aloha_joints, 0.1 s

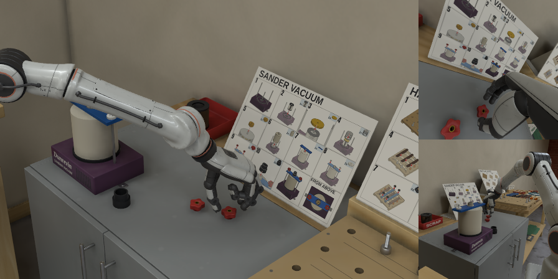R joints 56 41 72 11 40 -44, 540 -610 44, -1 0 -100, 80 -60 -1, 48, tips 21 32 176, 34 101 178, 9 101 178, -14 57 94, -30 56 84. Torso joints 396. Base. Camera -686 -1413 1114, 70 50 -51, 59 -81 1
[0.986, 0.713, 1.251, 0.184, 0.693, -0.766, 0.35, 0.021, 0.032, 0.176, 0.034, 0.101, 0.178, 0.009, 0.101, 0.178, -0.014, 0.057, 0.094, -0.030, 0.056, 0.084, 0.396, 0.000, 0.000, 0.000]

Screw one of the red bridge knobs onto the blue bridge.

[0.990, 0.722, 1.268, 0.210, 0.666, -0.782, 0.35, 0.021, 0.033, 0.176, 0.034, 0.100, 0.178, 0.009, 0.100, 0.178, -0.014, 0.057, 0.094, -0.029, 0.056, 0.085, 0.396, 0.000, 0.000, 0.000]
